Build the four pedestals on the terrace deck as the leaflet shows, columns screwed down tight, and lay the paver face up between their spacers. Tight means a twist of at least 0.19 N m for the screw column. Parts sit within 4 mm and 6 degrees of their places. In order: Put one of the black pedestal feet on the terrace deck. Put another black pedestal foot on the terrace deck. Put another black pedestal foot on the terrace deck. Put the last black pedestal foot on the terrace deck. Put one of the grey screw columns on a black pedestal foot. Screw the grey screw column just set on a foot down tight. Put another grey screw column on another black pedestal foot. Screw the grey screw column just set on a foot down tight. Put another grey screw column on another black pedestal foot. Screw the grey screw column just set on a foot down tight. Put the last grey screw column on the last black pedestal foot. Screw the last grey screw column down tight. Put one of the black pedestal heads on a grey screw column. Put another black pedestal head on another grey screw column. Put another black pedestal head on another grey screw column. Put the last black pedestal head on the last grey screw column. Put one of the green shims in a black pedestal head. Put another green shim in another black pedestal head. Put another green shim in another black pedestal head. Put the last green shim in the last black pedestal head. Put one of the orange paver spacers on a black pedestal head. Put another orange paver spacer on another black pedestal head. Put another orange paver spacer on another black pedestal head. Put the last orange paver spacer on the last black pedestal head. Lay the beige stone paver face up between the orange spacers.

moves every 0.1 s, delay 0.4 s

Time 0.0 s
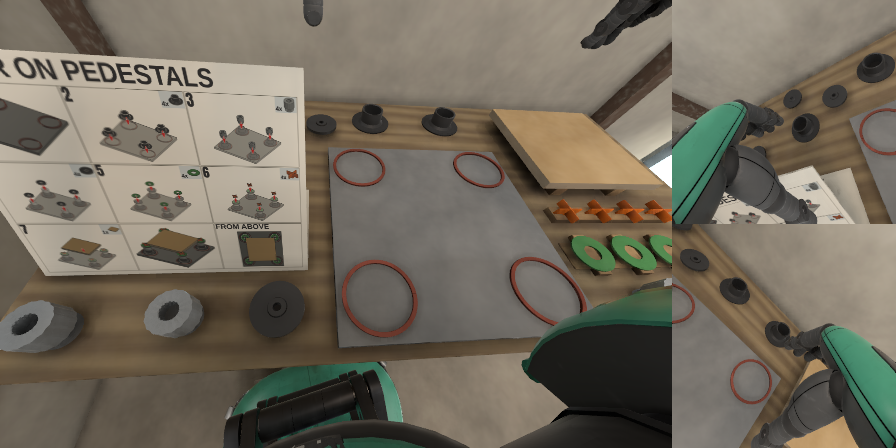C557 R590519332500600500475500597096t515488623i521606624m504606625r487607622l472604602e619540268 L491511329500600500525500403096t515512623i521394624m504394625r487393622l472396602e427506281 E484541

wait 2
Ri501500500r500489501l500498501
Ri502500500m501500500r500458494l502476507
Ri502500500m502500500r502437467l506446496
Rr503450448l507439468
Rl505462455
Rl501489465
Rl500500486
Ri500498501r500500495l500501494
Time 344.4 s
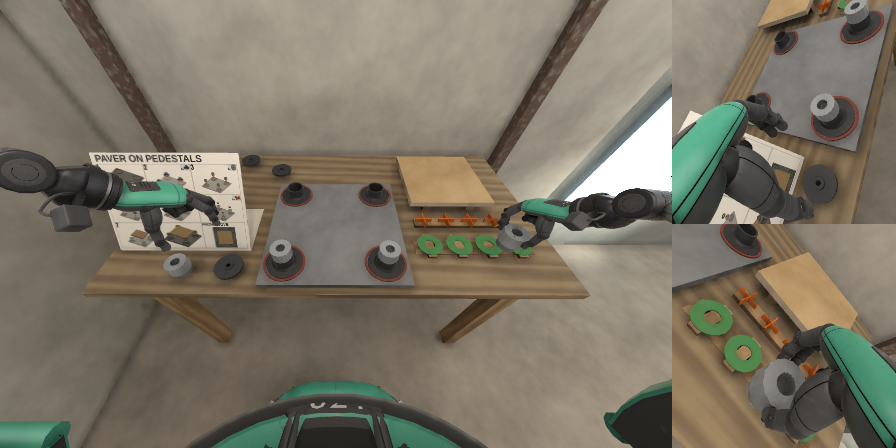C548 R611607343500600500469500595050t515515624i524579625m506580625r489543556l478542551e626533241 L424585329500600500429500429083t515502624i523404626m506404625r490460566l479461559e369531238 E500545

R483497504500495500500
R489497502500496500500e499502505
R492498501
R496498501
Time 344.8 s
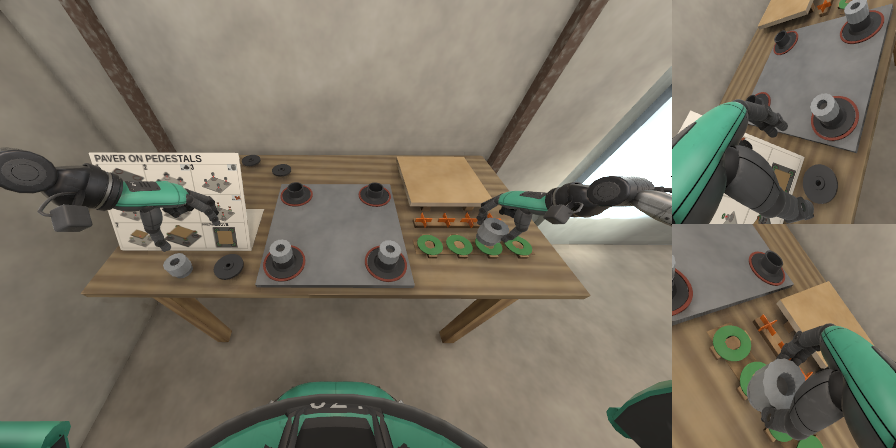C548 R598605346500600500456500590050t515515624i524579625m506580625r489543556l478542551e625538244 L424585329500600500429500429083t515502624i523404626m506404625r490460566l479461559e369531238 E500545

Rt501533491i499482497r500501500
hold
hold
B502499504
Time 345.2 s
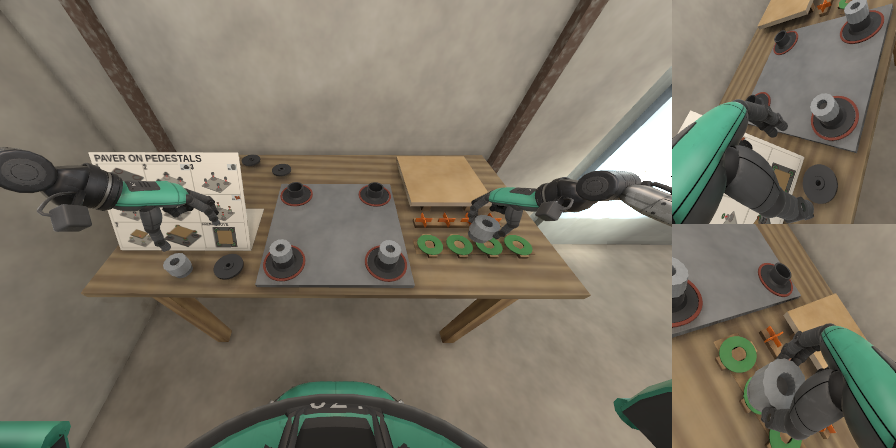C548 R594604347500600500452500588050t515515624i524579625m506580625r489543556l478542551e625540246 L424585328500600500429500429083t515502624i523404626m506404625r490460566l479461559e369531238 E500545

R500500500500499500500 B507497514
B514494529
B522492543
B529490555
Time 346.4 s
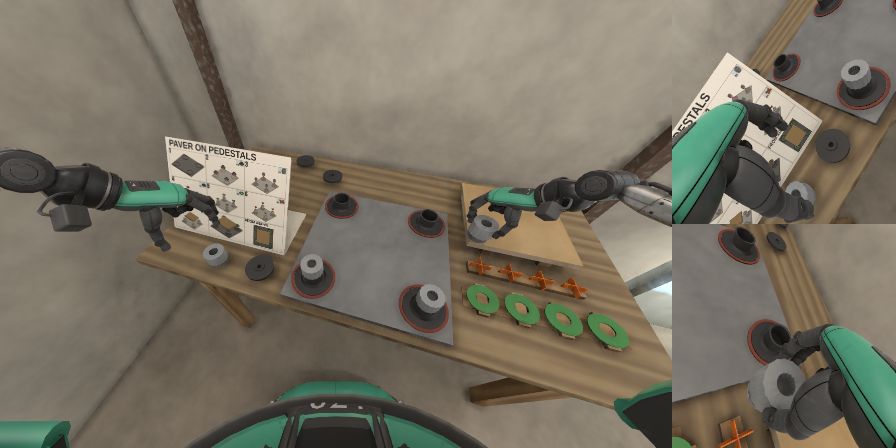C548 R593604347500600500451500587049t515515624i525579625m506580625r490543556l478542551e624541241 L424585328500600500429500429083t515502624i523404626m506404625r490460566l479461559e368531239 E500545

B509496518
hold
hold
hold
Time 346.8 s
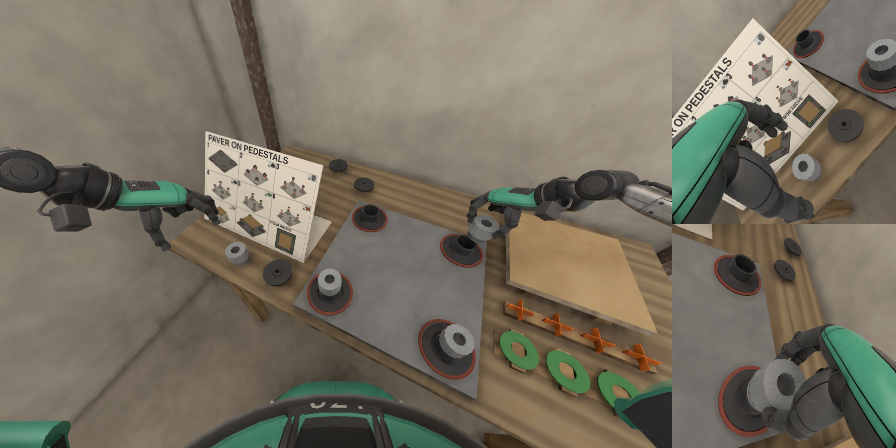C549 R593605347500600499451501587049t515515624i525579625m506580625r490543556l478542551e624541243 L424585328500600500429500429083t515502624i523404626m506404625r490460566l479461559e369531237 E500545

hold
hold
hold
hold
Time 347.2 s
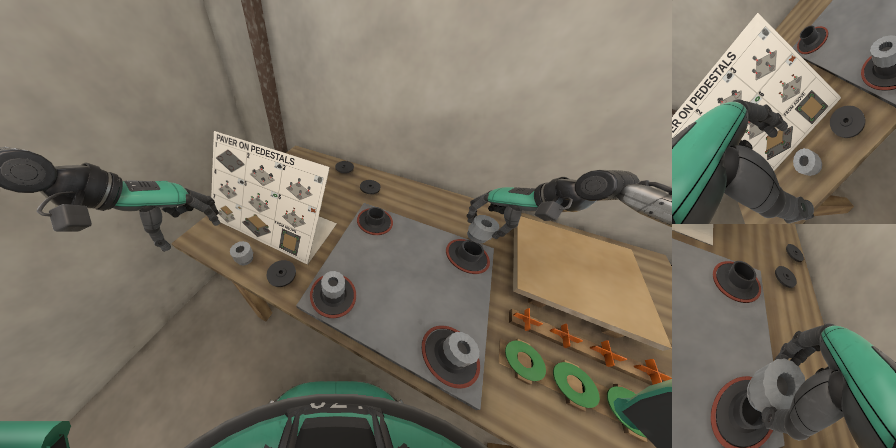C548 R593604347500600500451500587049t515515624i525579625m506580625r490543556l478542551e625541247 L424585329500600500429501429083t515502624i523404626m506404625r490460566l479461559e369531238 E500545

hold
Rt504534491m499482496 E490500
E465500
E434500
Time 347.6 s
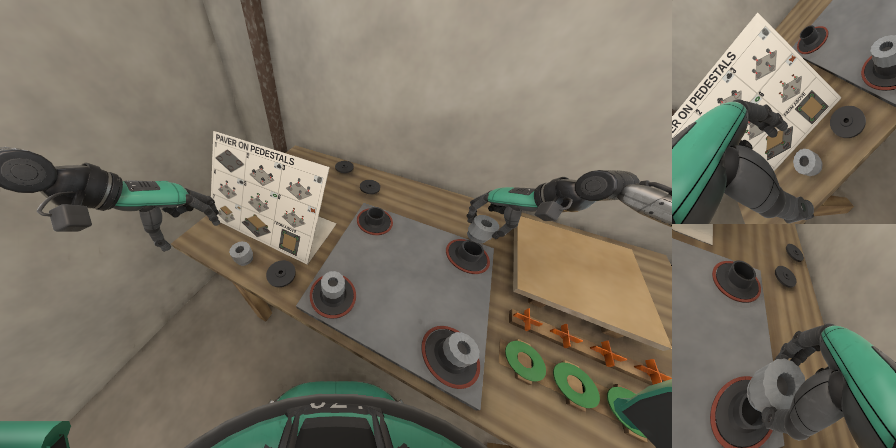C549 R593604347500600500451500587049t515515624i525579625m506580625r490543556l478542551e625540246 L424585328500600500429500429083t515502624i523404626m506404625r490460566l479461559e369531237 E500545

E410500
E406500
E423500
hold
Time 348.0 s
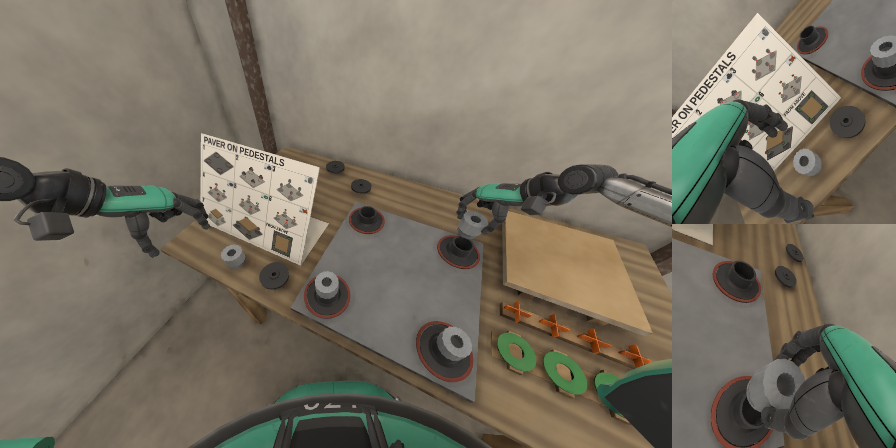C548 R585604354500600500445500583049t516515624i524579625m505580625r490543556l478542551e623541256 L417585323500600500435500424083t515502624i523404626m506404625r490460566l479461559e369531228 E496545

hold
hold
hold
hold
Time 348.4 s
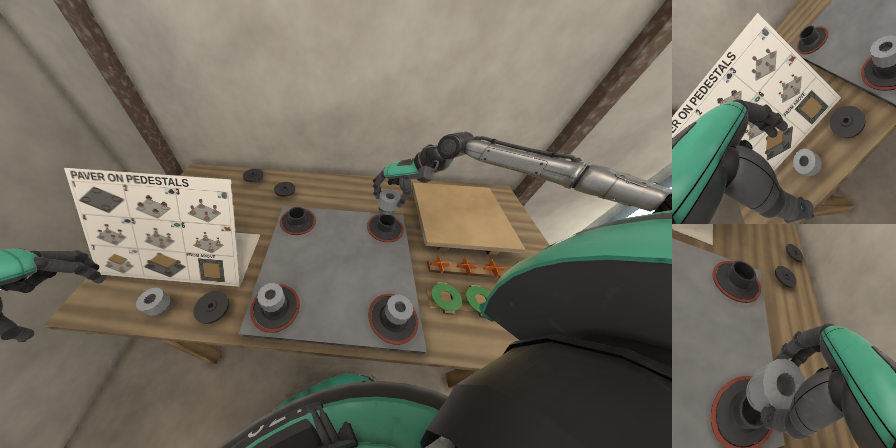C548 R536604377500600500419500558049t516515624i524579625m505580625r490543556l478542551e607541299 L391585288500600500466500406083t515502624i523404626m506404625r490460566l479461559e380531182 E475545

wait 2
R500500500500499500500
R500501500500497500500
R501501501500494500500
R501502501500492500500
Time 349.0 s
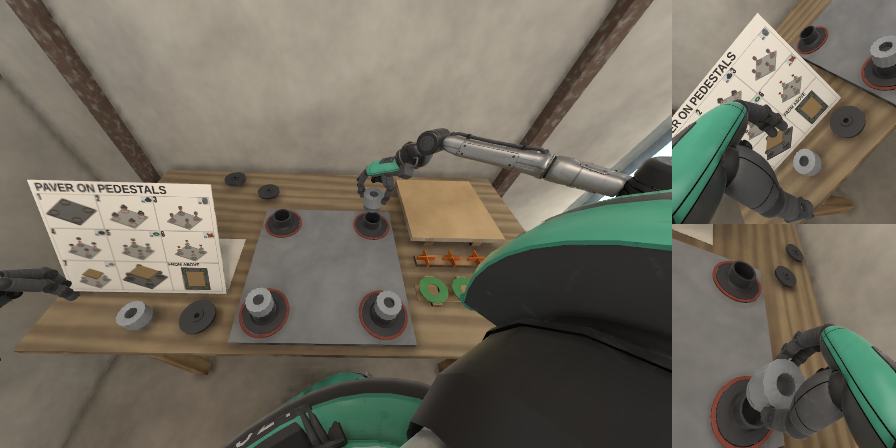C548 R530604378500600500416500554049t516515624i524579625m505580625r490543556l478542551e604541304 L389585283500600500470500405083t515502624i523404626m506404625r490460566l479461559e382531177 E472545

R501504502500488500500
R502505503500485500500
R502506503500483500500
R503507503500483500500t501534490i498483497m501483495
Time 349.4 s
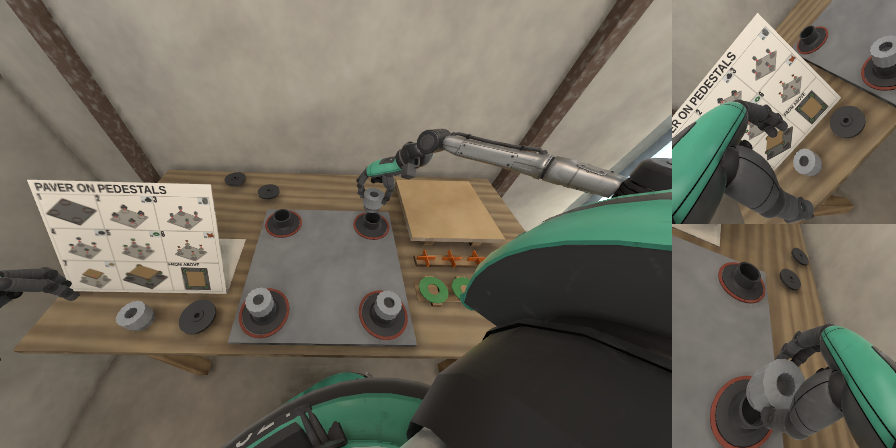C548 R530605379500600500413500549049t516515624i524579625m505580625r490543556l478542551e604541305 L389585283500600500470500405083t515502624i523404626m506404625r490460566l479461559e382531177 E472545

R503507503500482500500
R503506504500481500500
R503506504500481500500
R503507503500482500500
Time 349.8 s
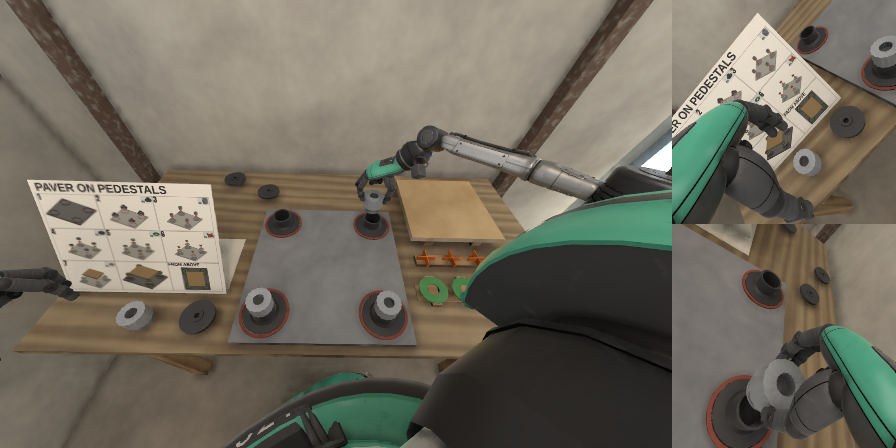C548 R531608380500600500404500529049t516515624i524579625m505580625r490543556l478542551e601546307 L389585283500600500470500405083t515502624i523404626m506404625r490460566l479461559e382531177 E472545

R503507503500482500500
R502507504500481500500
R502507504500481500500t504534491
R502506503500481499500
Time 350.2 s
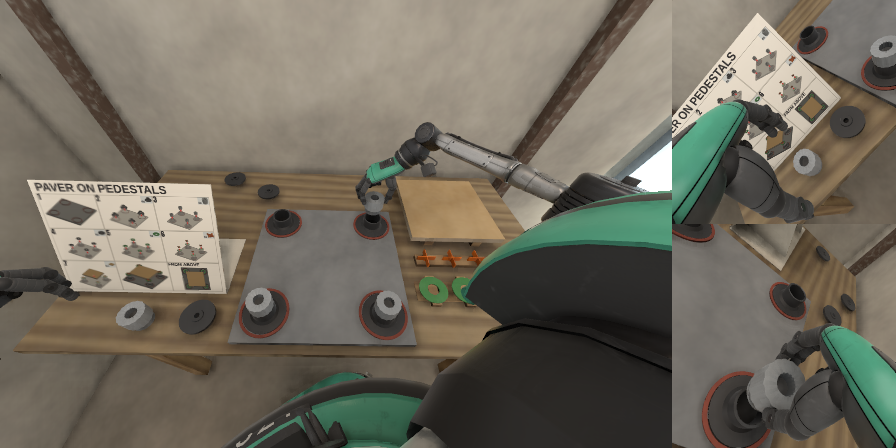C548 R532611381500600500400500501049t515515624i524579625m507580625r490543556l478542551e595552311 L389585283500600500470500405083t515502624i523404626m506404625r490460566l479461559e382531177 E472545

R502506502500481499500
R502507502500482500500
R502507501500482500500
R501507500500482499500
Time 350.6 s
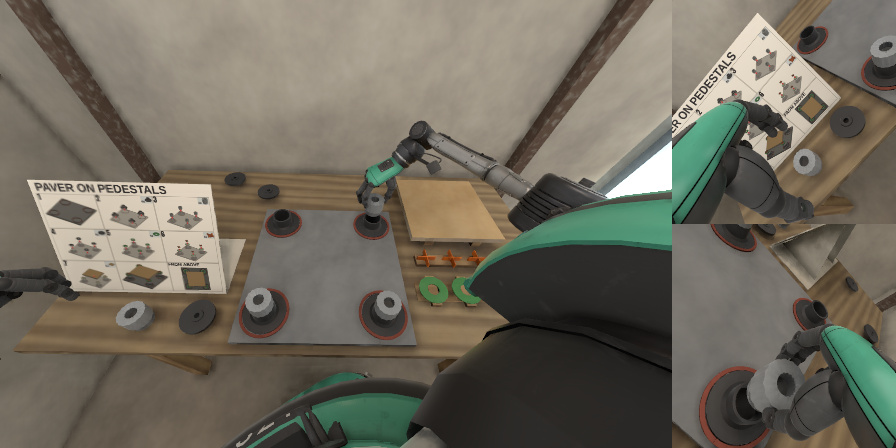C548 R533614383499600500404499474049t515515624i524579625m507580625r490543556l478542551e586556316 L389585283500600500470500405083t515502624i523404626m506404625r490460566l479461559e382531177 E472545

R500505500500483499500
R500504500500484500500
R500504501500487500500
R500504501500490499500
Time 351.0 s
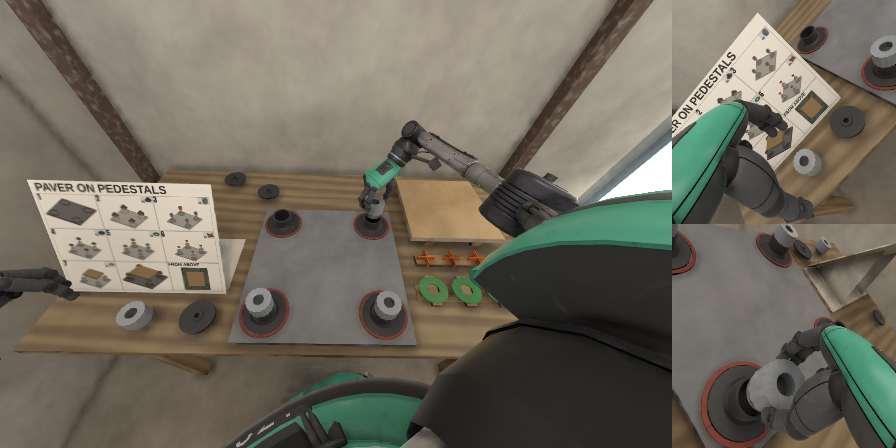C548 R534617384499600500414499448049t515515624i524579625m507580625r490543556l478542551e577558321 L389585283500600500470500405083t515502624i523404626m506404625r490460566l479461559e382531177 E472545

R500502500500493499500
R500501499500496500500
hold
hold
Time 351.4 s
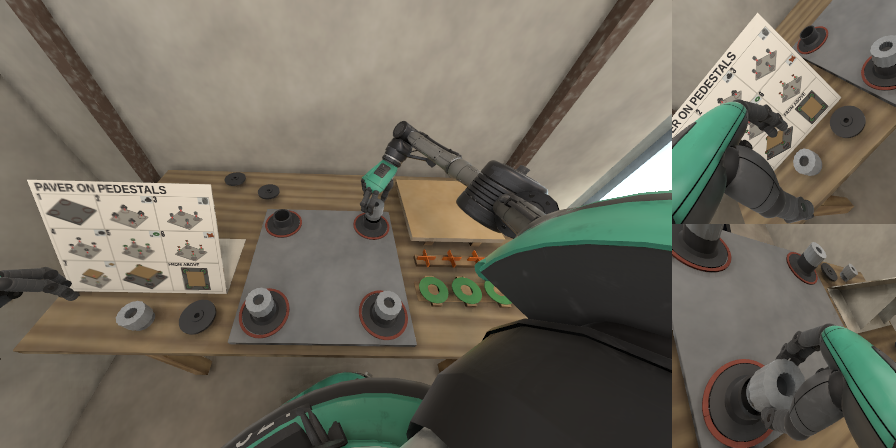C548 R534619384499600500427499431049t515515624i524579625m507580625r490543556l478542551e568557325 L389585283500600500470500405083t515502624i523404626m506404625r490460566l479461559e382531177 E472545

hold
R501500500
R501501501
R502502501
R501504501
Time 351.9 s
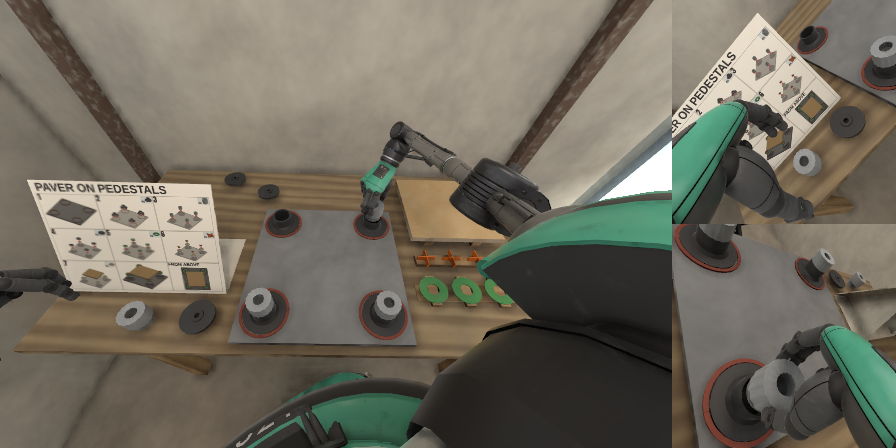C548 R534620384500600500431499427049t515515624i524579625m507580625r490543556l478542551e565557326 L389585283500600500470500405083t515502624i523404626m506404625r490460566l479461559e382531177 E472545

R501505500
R500505500
R500504500
R500503500
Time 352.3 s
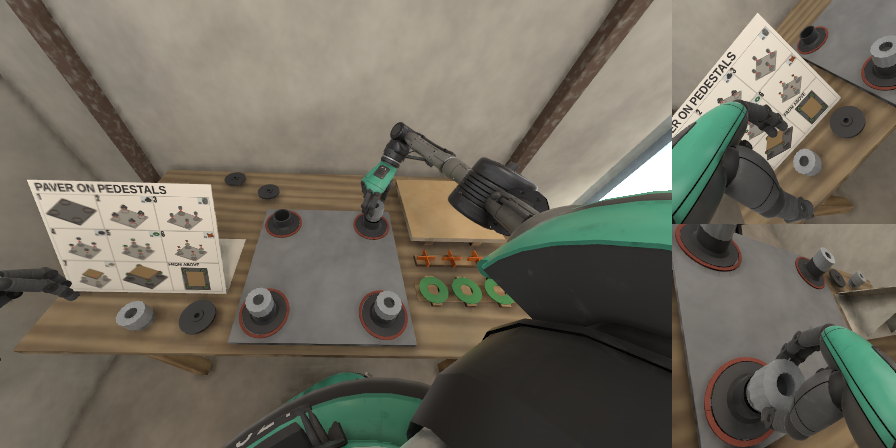C548 R535621384500600500431499428049t515515624i524579625m507580625r490543556l478542551e564557326 L389585283500600500470500405083t515502624i523404626m506404625r490460566l479461559e382531177 E472545

hold
hold
R500503500500502500500
R500503500500506500500
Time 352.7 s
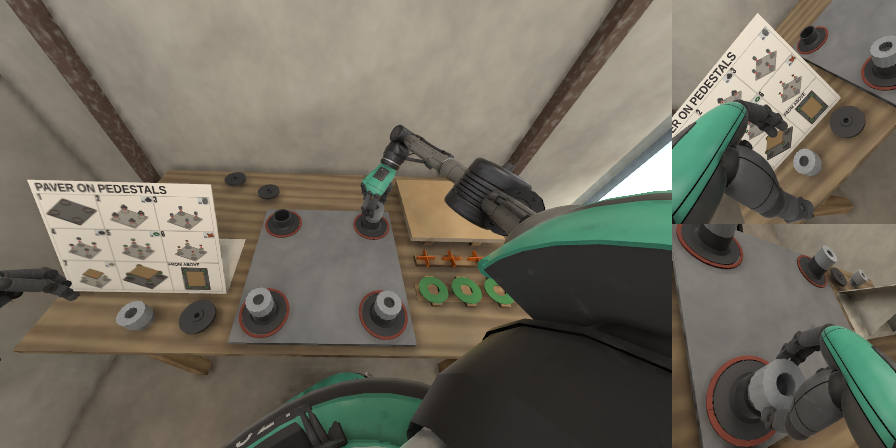C548 R535622384500600500431499428049t516515624i524579625m507580625r490543556l478542551e563557327 L389585283500600501470501405083t515502624i523404626m506404625r490460566l479461559e382531177 E472545

R501503500500510500500
R501503500500513500500
R501503500500516500500
R501503500500518500500e524502490
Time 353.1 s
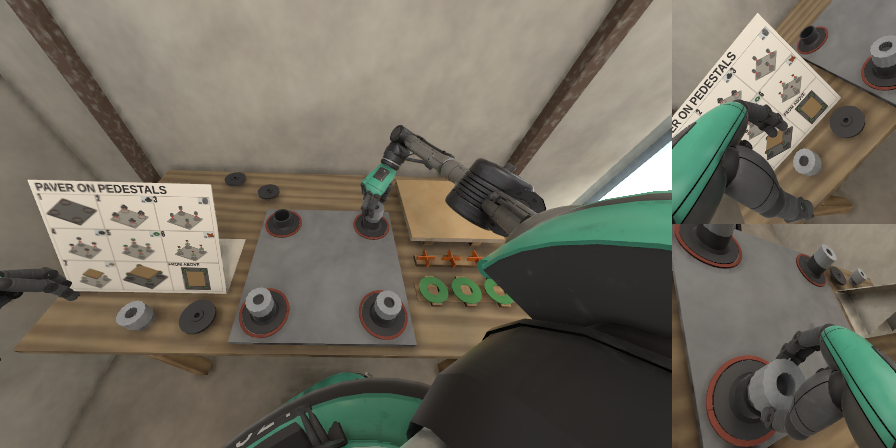C548 R535622384500600500430500429049t516515624i524579625m507580625r490543556l478542551e563557326 L389585283500600500470501405083t515502624i523404626m506404625r490460566l479461559e382531177 E472545

R501503500500520500500
R501503500500520500500
R501503500500520500500
R501503500500520500500
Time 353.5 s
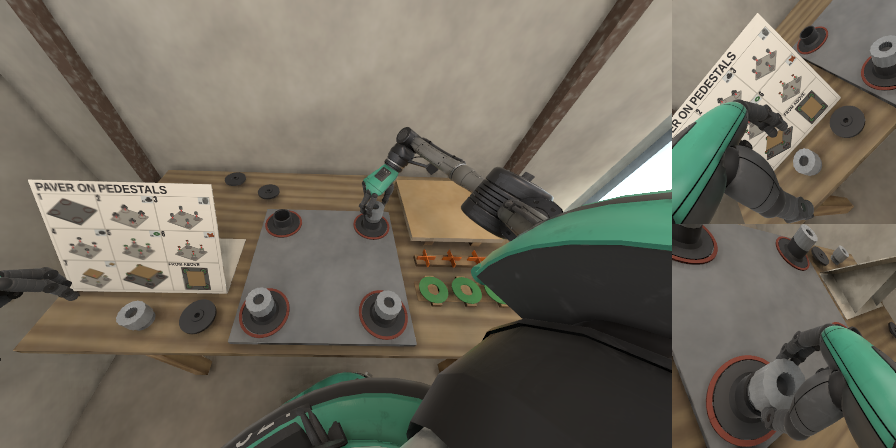C548 R535622384500600500417500444049t516515624i524579625m507580625r490543556l478542551e570559323 L389585283500600501470501405083t515502624i523404626m506404625r490460566l479461559e382531178 E472545

R501503500500520500500
R501503500500519500500
R501503500500519500500
R501503500500520500500
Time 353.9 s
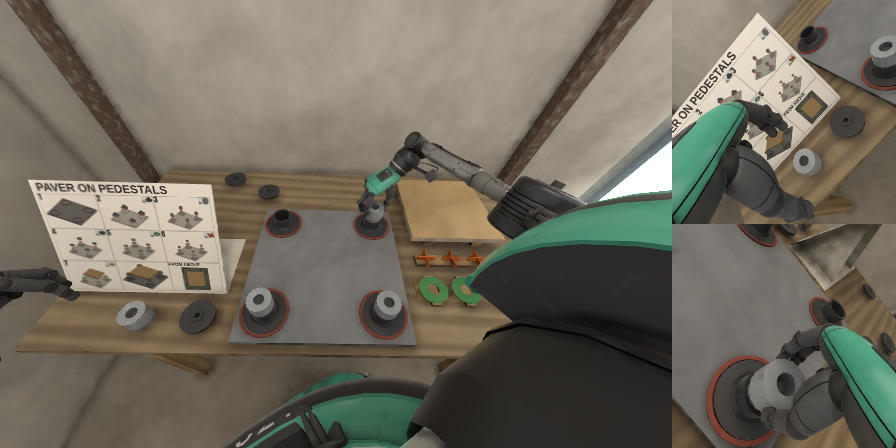C548 R535622384500600500404500470049t516515624i524579625m507580625r490543556l478542551e580559319 L389586283500600501470501405083t515502624i523404626m506404625r490460566l479461559e382531178 E472545

R501503500500520500500
R501503500500520500500
R501503500500520500500
R502503500500519500500
